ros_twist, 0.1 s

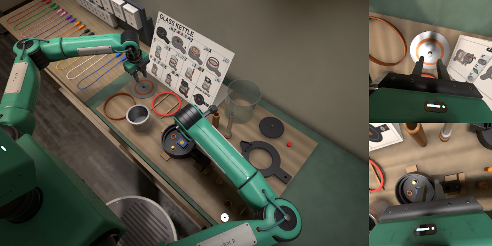R 538 -75 93, 22 3 -98, -8 -100 -5, 22. L 619 334 81, 0 0 -100, 100 -4 0, 34. Base. Camera 217 -350 916, 35 37 -86, 65 -75 -6

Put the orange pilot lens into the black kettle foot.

right_twist: {linear: {x: -0.004, y: -0.090, z: 0.002}, angular: {x: 0.06, y: 0.12, z: -0.63}}
right_gripper: {position: 0.024}
left_twist: {linear: {x: 0.000, y: 0.000, z: 0.000}, angular: {x: 0.00, y: 0.00, z: 0.00}}
left_gripper: {position: 0.034}
cmd_vel: {linear: {x: 0.000, y: 0.000}, angular: {z: 0.00}}
